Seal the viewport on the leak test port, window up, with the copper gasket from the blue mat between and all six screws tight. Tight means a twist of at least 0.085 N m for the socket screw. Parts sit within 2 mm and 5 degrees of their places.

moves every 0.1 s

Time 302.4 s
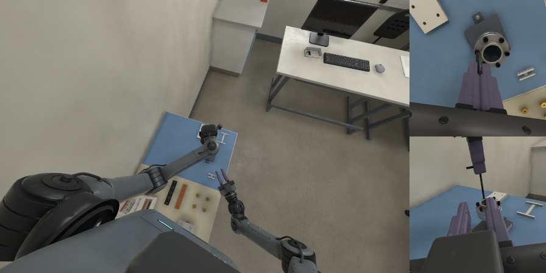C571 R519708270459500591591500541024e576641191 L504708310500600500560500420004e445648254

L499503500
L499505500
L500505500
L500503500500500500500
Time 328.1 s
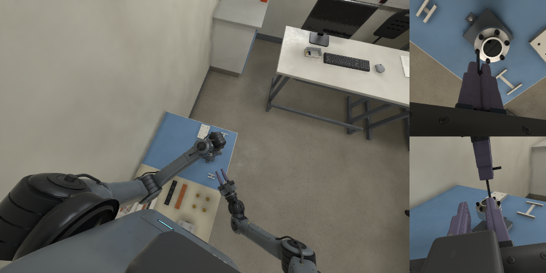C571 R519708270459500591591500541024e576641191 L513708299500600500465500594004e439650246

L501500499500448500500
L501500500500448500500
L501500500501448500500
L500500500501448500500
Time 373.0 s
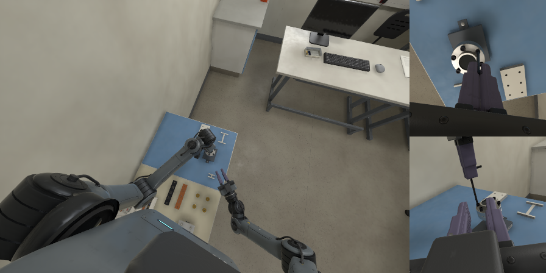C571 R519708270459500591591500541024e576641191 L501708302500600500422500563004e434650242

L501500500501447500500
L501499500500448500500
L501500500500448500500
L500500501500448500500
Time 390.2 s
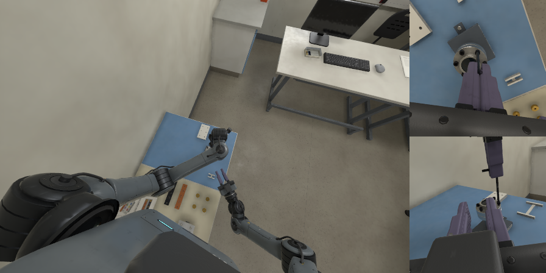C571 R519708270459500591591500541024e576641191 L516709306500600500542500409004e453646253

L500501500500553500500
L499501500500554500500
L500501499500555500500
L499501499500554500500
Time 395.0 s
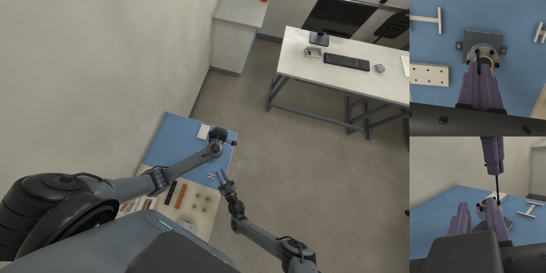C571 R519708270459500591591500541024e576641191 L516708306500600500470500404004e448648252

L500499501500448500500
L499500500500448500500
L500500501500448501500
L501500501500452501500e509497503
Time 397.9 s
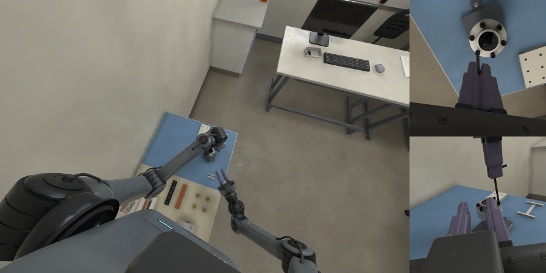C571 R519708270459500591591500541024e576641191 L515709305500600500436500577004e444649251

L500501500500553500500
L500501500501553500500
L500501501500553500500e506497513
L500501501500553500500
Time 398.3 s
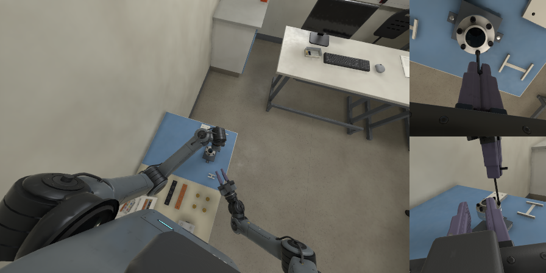C571 R519708270459500591591500541024e576641191 L515709306500600500522500597004e446648255

L500501501500553501500
L500501501500553501500
L500501501500554500500
L500501501500554500500e503496514
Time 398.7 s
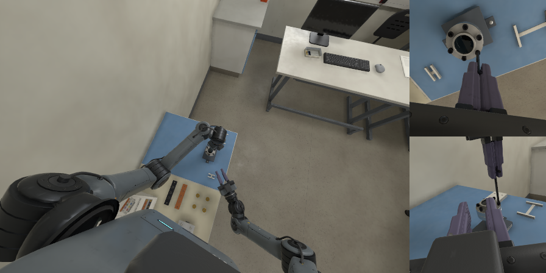C571 R519708270459500591591500541024e576641191 L515710306500600500581500559004e448646261

L500500501500549500500e501498506
L500497500500524500500
L499493500501496500500e502503488
L499495500500471501500e500505483
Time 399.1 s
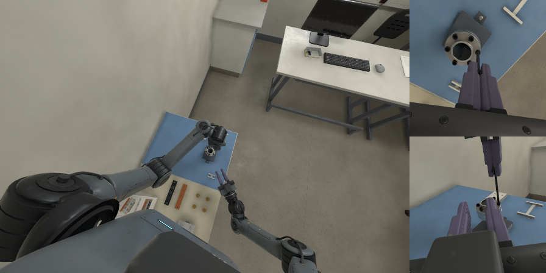C571 R519708270459500591591500541024e576641191 L515709306500600500599500511004e449646260

L500498499500455500500
L500499499501449500500
L499500500501448500500
L500500500500447500500
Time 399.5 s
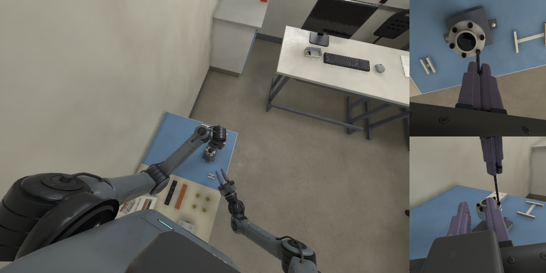C571 R519708270459500591591500541024e576641191 L515708306500600500563500577004e447648254

L500500499500447500500
L500500499500448500500
L500500499501448500500
L501500499501448500500
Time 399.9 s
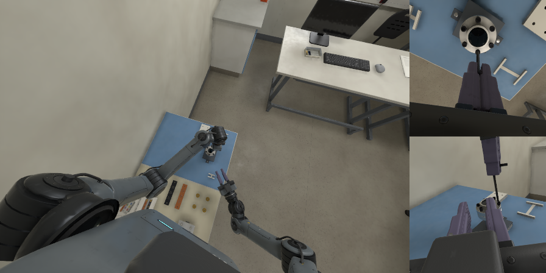C571 R519708270459500591591500541024e576641191 L515708306500600500487500599004e444648251

L501500499500448500500
L500500499500448500500
L500500499500448500500
L501500500500448500500
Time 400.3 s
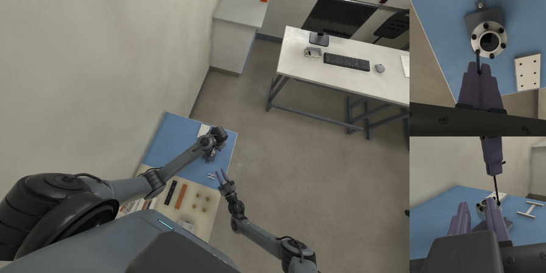C571 R519708270459500591591500541024e576641191 L515708305500600500420500560004e443649250

L501500500501448500500
L501500500501448500500
L501500500500448500500
L501500501500448500500
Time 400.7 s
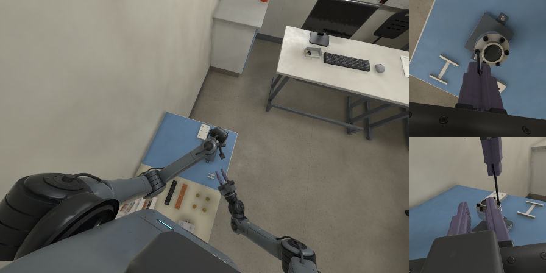C571 R519708270459500591591500541024e576641191 L515708305500600500400500494004e444649251

L501500501500448500500
L501500501500447500500
L501500501500448500500
L501500501500448500500
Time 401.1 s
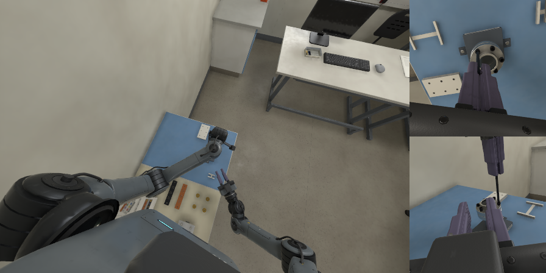C571 R519708270459500591591500541024e576641191 L516708306500600500435500424004e448648252

L500499501500447501500e507498504
L500499501500448501500
L499500501500448500500
L500500500500448500500
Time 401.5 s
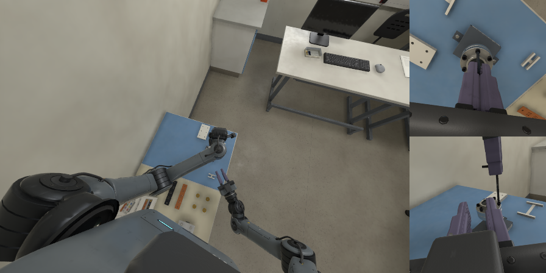C571 R519708270459500591591500541024e576641191 L516708306500600500520500402004e452647253

L500500500500451501500
L500502501500470501500e507498502
L500503500
L499505500500499500500
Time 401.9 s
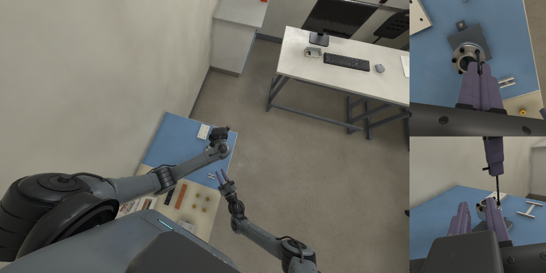C571 R519708270459500591591500541024e576641191 L516708306500600500562500422004e455646254

L500505500
hold
hold
hold
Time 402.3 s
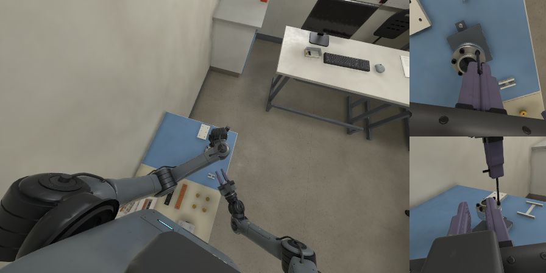C571 R519708270459500591591500541024e576641191 L516709306500600500563500422004e456645252

L500500500500523500500
L500501499500546500500
L500501499500553500500
L500501499500554500500
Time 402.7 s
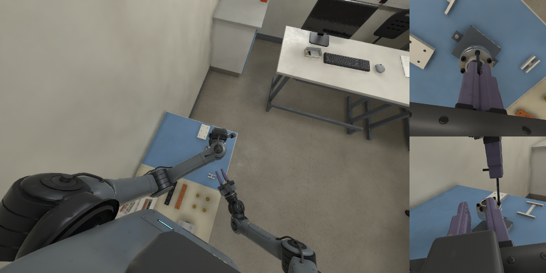C571 R519708270459500591591500541024e576641191 L516710306500600500503500400004e451647252

L500501499500554500500
L499501499500554500500
L499501499500554500500
L499501499500554500500
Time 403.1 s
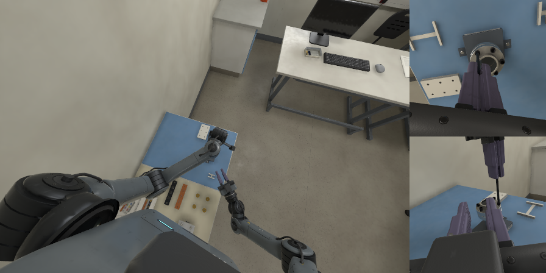C571 R519708270459500591591500541024e576641191 L516710306500600500428500430004e447648251

L499501500500554500500
L499500500500554500500
L499501500501553500500
L499501500501553500500
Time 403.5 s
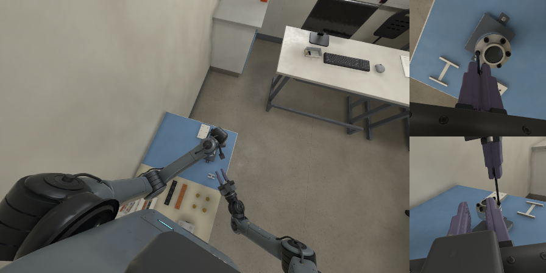C571 R519708270459500591591500541024e576641191 L515710305500600500400500495004e444649250

L499500500500553500500
L499500501500553500500
L499500501500554500500
L499501501501554500500
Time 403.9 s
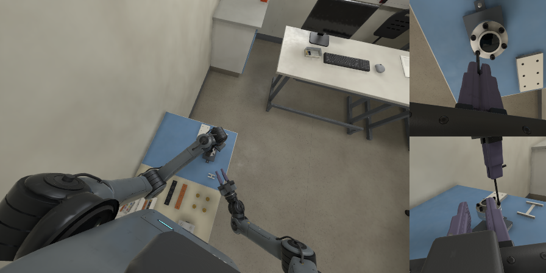C571 R519708270459500591591500541024e576641191 L515710305500600500436500577004e444649251

L499501501501553500500
L499501501500553500500
L500501501500553500500
L500500501500553500500
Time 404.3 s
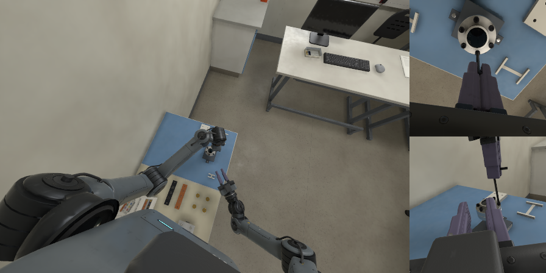C571 R519708270459500591591500541024e576641191 L515710306500600500512500599004e445648253

L500501501500553501500e507496515
L500501501500553501500
L500501501500553500500
L500501501500553500500
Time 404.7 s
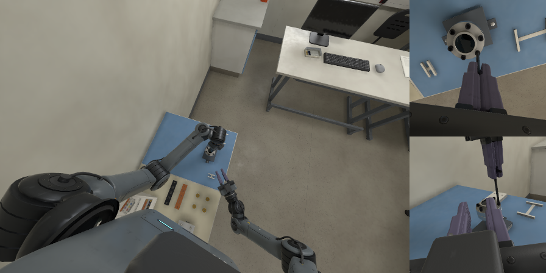C571 R519708270459500591591500541024e576641191 L515710306500600500581500559004e447646259

L500501501500553500500e503496515
L500500501500549500500e502498506
L500497500e501501494
L500493500501496501500
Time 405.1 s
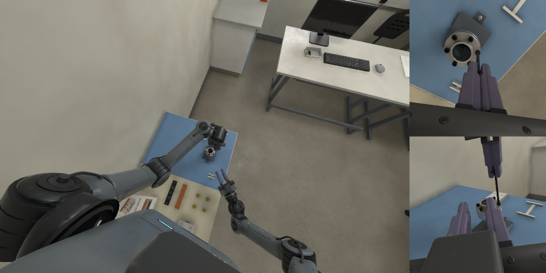C571 R519708270459500591591500541024e576641191 L515709306500600500599500511004e448646262

L499494500500471501500
L500498500500455500500
L499500499500448500500
L499500499501447500500
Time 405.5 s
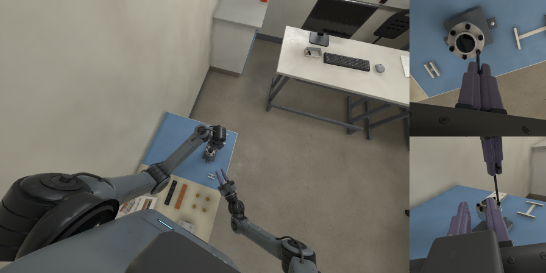C571 R519708270459500591591500541024e576641191 L515708306500600499570501571004e448647255

L500500499501448500500
L500500499500448500500
L500500499500448500500
L500500499501448500500
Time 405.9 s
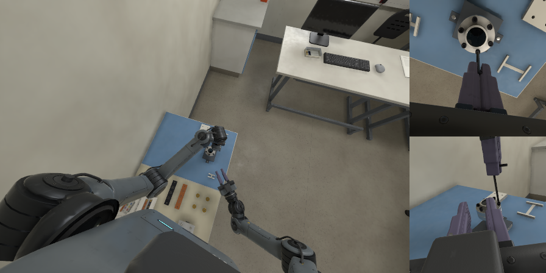C571 R519708270459500591591500541024e576641191 L515708306500600500498500600004e445648252

L500500499501448500500
L501500499500448500500
L501500499500448500500
L501500499500448500500
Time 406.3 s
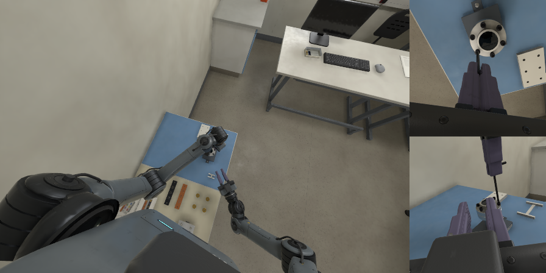C571 R519708270459500591591500541024e576641191 L515708305500600500427500568004e444649250

L500500500500447500500
L501500500501448500500
L501500500501448500500
L501500500500448500500
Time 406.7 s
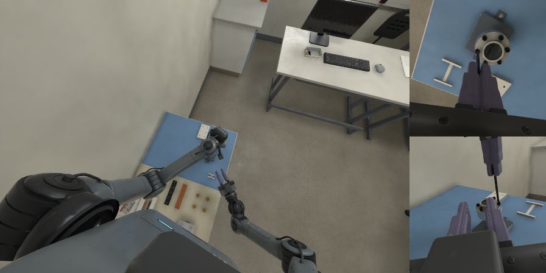C571 R519708270459500591591500541024e576641191 L515708305500600500400500494004e444649250

L501500500500448500500
L501500501500448500500
L501500501500448500500
L501500501500448500500
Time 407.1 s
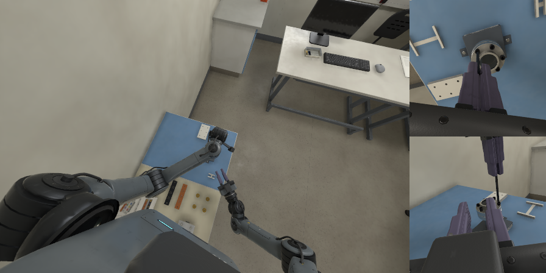C571 R519708270459500591591500541024e576641191 L516708306500600500435500424004e447648252

L501500501500448500500
L500500501500448501500
L500499501500448501500
L500500501500448500500e510497503
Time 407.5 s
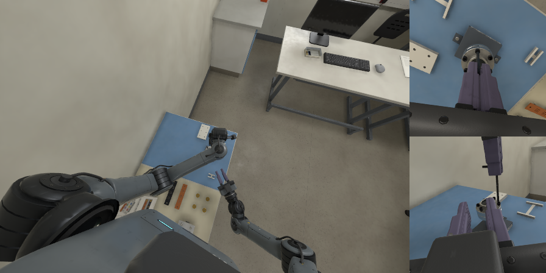C571 R519708270459500591591500541024e576641191 L516708306500600500510500401004e451647253

L500500501500448500500
L499500500500451501500e510497502
L501501500500470501500
L500503501500490500500
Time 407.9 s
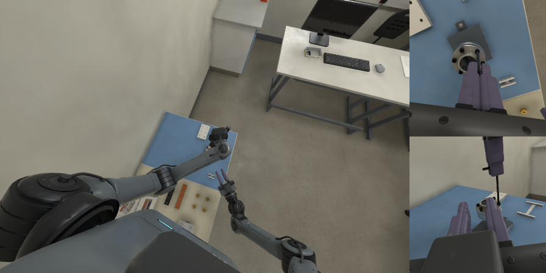C571 R519708270459500591591500541024e576641191 L516708306500600500562500422004e456645254

L500504500
L500505499
hold
hold
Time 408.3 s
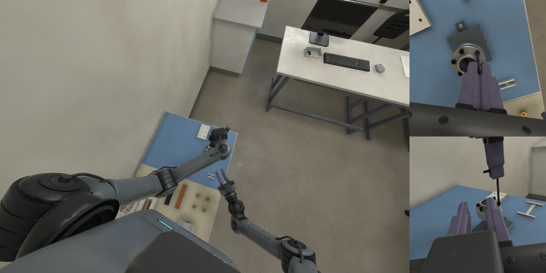C571 R519708270459500591591500541024e576641191 L516710306500600500562500422004e457645252

hold
L500500500500523500500
L500501500500546500500
L500501499500553500500
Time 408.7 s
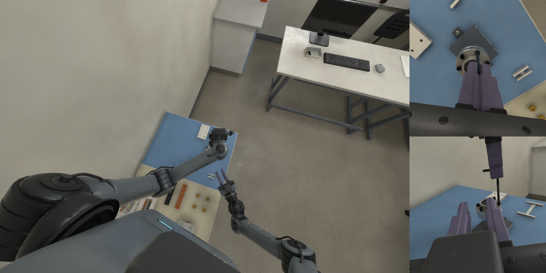C571 R519708270459500591591500541024e576641191 L516710306500600500523500403004e454646252

L500501499500554500500
L500501499500554500500
L499501499500554500500
L499501499500554500500
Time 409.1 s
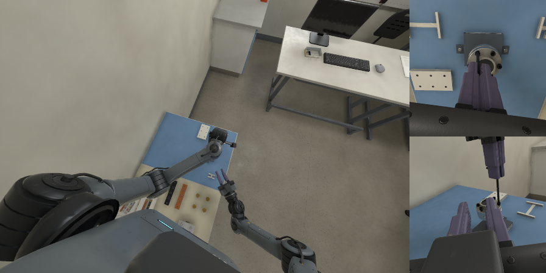C571 R519708270459500591591500541024e576641191 L516710306500600500444500417004e448648251

L499501499500554500500
L499501499501553500500
L498500499501553501500
L498500500500554501500
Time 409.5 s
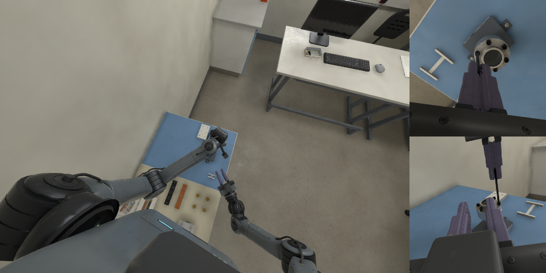C571 R519708270459500591591500541024e576641191 L515710305500600500401500484004e444649250

L499501501500554500500
L499501501500553500500
L499500501500553500500
L499500501500553500500
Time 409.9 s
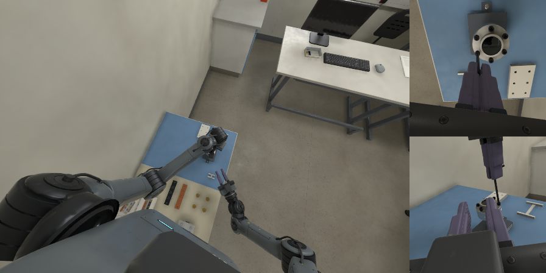C571 R519708270459500591591500541024e576641191 L515710305500600500421500562004e444649250

L499501501501553500500
L499501501501553500500
L499501502500554500500
L500501502500554500500
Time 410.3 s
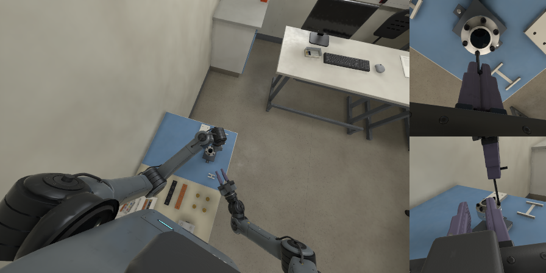C571 R519708270459500591591500541024e576641191 L515710306500600500482500598004e444648252

L500500501500553500500
L500500501500553500500
L500501501500553500500e507496516
L501501501500553501500
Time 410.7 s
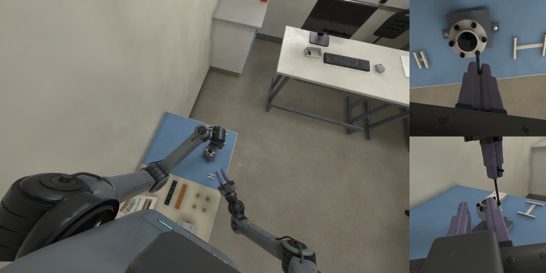C571 R519708270459500591591500541024e576641191 L515710306500600500567500574004e446647257

L501501501500553501500
L501501501500553500500e504495517
L500500501500549500500e501497508
L500497500
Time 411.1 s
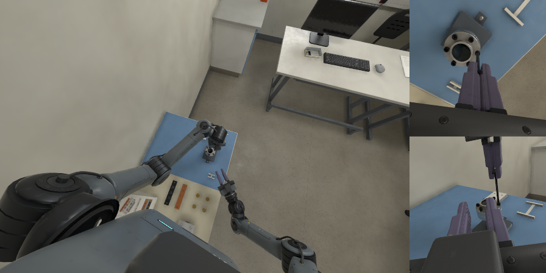C571 R519708270459500591591500541024e576641191 L515710306500600500599500514004e448645263

L499493500500496500500
L499494500500471500500
L500498499500455500500
L499500499500448500500
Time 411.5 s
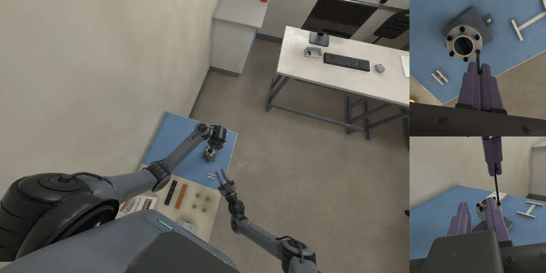C571 R519708270459500591591500541024e576641191 L515708306500600499584500555004e449646258

L499500499501447500500
L499500499501448500500
L500500499500448500500
L500500499500448500500
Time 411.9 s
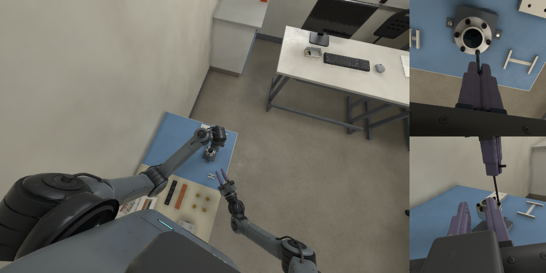C571 R519708270459500591591500541024e576641191 L515708306500600500518500598004e446648253

L500500499500448500500
L500500499500448500500
L501500499500448500500
L501500499501448500500
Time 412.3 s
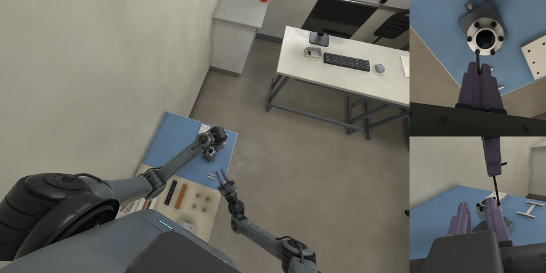C571 R519708270459500591591500541024e576641191 L515708305500600500442500581004e444649250

L501500499501448500500
L501500499500447500500
L501500500500447500500
L501500500500448500500
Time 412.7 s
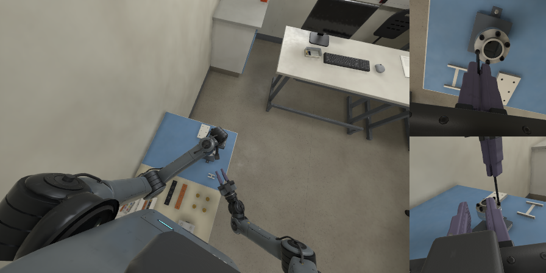C571 R519708270459500591591500541024e576641191 L515708305500600500401500514004e443649250

L501500500500448500500
L501500500500448500500
L502500500500448500500
L501500501500448500500
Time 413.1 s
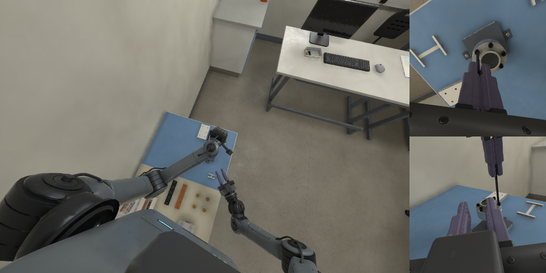C571 R519708270459500591591500541024e576641191 L516708305501600500421500438004e445648251

L501499501500448501500
L501500501500448501500
L501500501500448500500
L500500501500448500500
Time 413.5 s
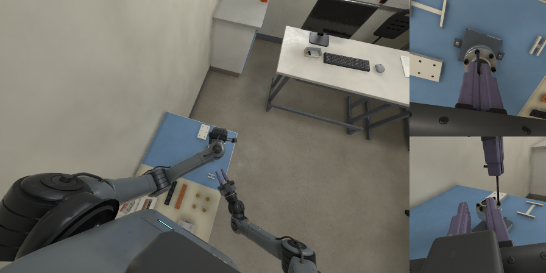C571 R519708270459500591591500541024e576641191 L516708306501600500490500400004e450647252

L500500501500448501500e510497504
L500500502500448501500
L499500502500451500500
L500501500500470500500e506499500
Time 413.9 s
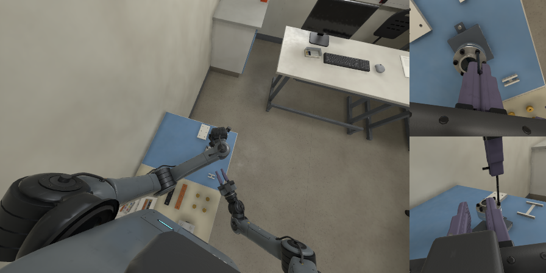C571 R519708270459500591591500541024e576641191 L516708306501600500560499420004e455646253

L500503500500490501500
L499504501
L500504500
L500504499
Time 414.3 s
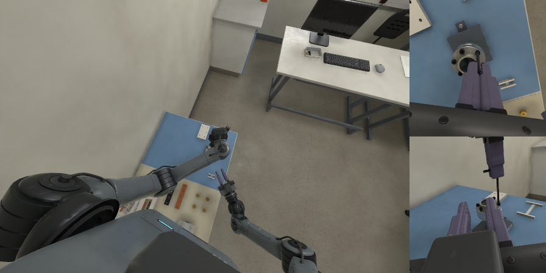C571 R519707270459500591591500541024e576641191 L516710306500600500562500422004e456645253

hold
hold
L498500498
L497500497
hold
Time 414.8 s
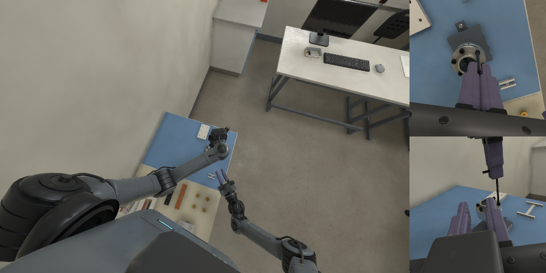C571 R519707270459500591591500541024e576641191 L515710306500600500562500422004e455646252

L500501500
hold
hold
hold
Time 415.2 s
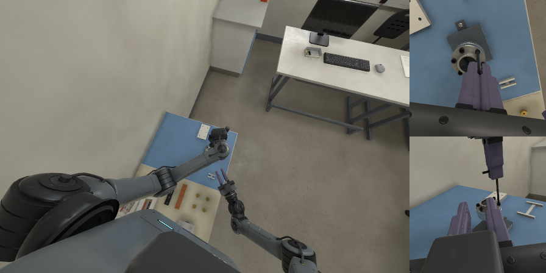C571 R519707270459500591591500541024e576641191 L515710306500600500562500422004e456646252

L500500500501522500500
L500500500501544500500
L499500500500551499500
L500500500500551500500
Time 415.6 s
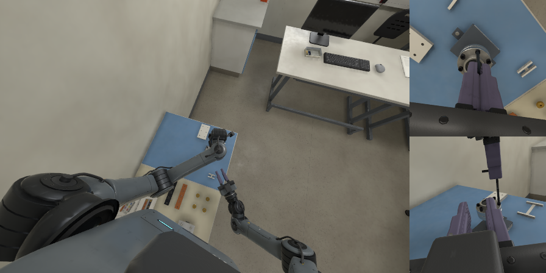C571 R519707270459500591591500541024e576641191 L515710306500600500515500401004e451647252

L500500500500552500500
L500500500500552500500
L500500500500551500500
L500500500500551501500
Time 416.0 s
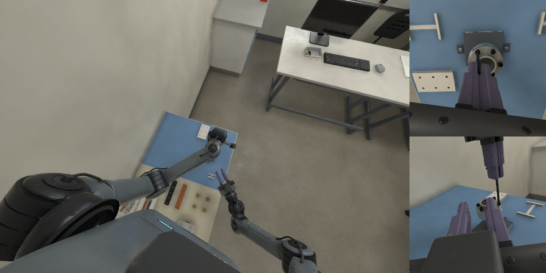C571 R519707270459500591591500541024e576641191 L515710306501600500440500420004e447648251

L500500501500551501500
L500500501500551500500
L499500500500551500500
L500500500501551500500
